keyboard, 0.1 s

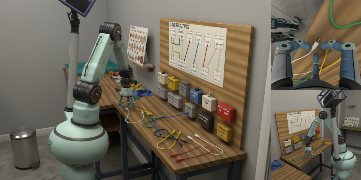R -74 697 1852, 0 100 0, 93 0 38, 33, tips 0 -25 132, 21 12 132, -21 12 133. Base. Camera 714, -1 29 96, 100 2 0

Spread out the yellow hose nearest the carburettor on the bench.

> r11 x1
